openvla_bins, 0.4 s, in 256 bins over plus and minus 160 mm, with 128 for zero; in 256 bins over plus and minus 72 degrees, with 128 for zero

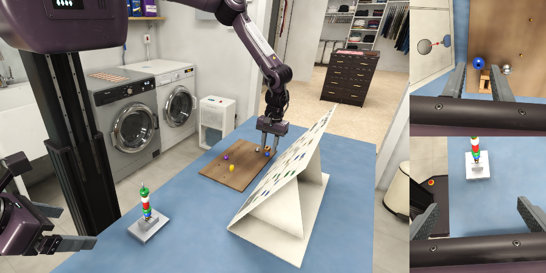R -251 168 427, 39 40 83, 81 27 -51, 110. L 255 43 911, -1 88 47, -81 -28 51, 34. Base. Camera 510, 0 -88 -47

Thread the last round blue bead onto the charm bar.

128 128 128 128 128 128 255 127 133 131 128 128 128 79 128 128 128
